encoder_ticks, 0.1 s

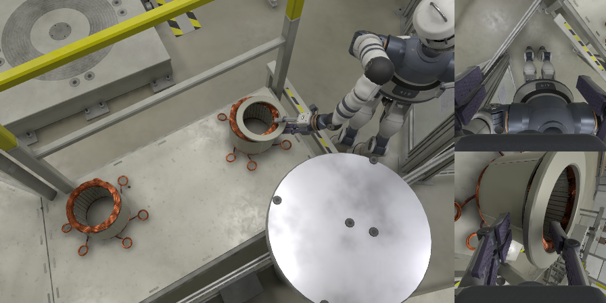R joints 143 -9 -12 120 -76 -38 71, 332 -431 182, 0 -78 -62, 0 -62 78, 54. L joints 170 12 68 65 -27 -114 54, 281 71 570, 0 0 -100, 0 -100 0, 120. Torso joints 428. Camera 1078 -409 1624, -36 -13 -92, -32 95 -1
3677,1948,1908,3418,1182,1616,2851,54,3979,2182,2821,2793,1738,749,2664,120,428

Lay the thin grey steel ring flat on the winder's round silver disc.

3673,1954,1901,3409,1180,1617,2843,14,3978,2182,2821,2792,1738,749,2664,120,428
